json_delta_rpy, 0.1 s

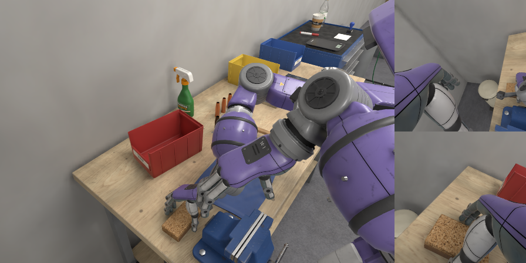R 565 -141 26, 16 18 -97, 75 -67 0, 82, tips 15 -2 125, 21 95 126, 4 95 125, -12 95 122. L 464 22 327, 0 0 -100, -100 0 0, 96, tips 15 12 123, 21 -106 124, 4 -106 125, -13 -107 122. Camera 563 301 698, -8 -78 -62, -99 10 0

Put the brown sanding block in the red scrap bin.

{"right": {"grip": 0.66, "thumb": {"thumb_x": 0.0, "thumb_y": 3.1, "thumb_z": 0.0}, "index": {"index_x": 0.0, "index_y": -3.4, "index_z": 0.0}, "middle": {"middle_x": 0.0, "middle_y": -4.4, "middle_z": 0.0}, "ring": {"ring_x": 0.0, "ring_y": -4.6, "ring_z": 0.0}}}
